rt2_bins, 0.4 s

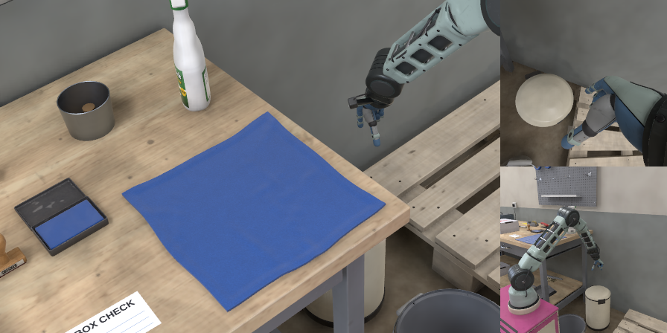R 930 -180 642, -20 12 -97, 90 -36 -23, 61, tips 12 -10 103, 13 89 104, 5 37 62, -8 34 56, -18 33 50. Camera -64 780 1852, 62 -39 -68, -61 -79 -10

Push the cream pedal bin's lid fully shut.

1 128 128 128 128 128 128 64 128 128 128 128 128 128 128 128 128 128 128 128 128 128 128
